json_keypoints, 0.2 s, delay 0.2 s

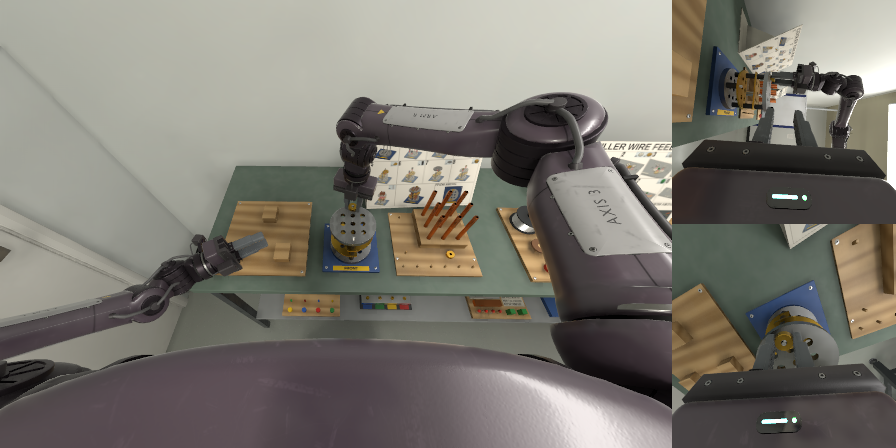R 555 -51 1020, 0 0 -100, -35 -94 0, 25. L 415 197 1051, 48 -88 0, 0 0 100, 28. Base. Head 0 56. Camera 126 2 1562, 56 0 -83, 0 -100 0
{"right": {"points": [555.0, -51.6, 1139.5, 562.5, -30.1, 1019.6, 546.7, -72.0, 1019.5]}, "left": {"points": [357.5, 302.4, 1051.0, 415.5, 197.4, 1075.3, 415.4, 197.2, 1027.4]}, "base": [0.0, 0.0, 0.000], "head": [-0.002, 0.979]}

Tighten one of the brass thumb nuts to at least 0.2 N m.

{"right": {"points": [555.2, -51.1, 1138.7, 571.5, -44.3, 1018.7, 538.7, -57.3, 1018.7]}, "left": {"points": [357.5, 302.5, 1050.6, 415.4, 197.5, 1074.7, 415.3, 197.4, 1026.8]}}
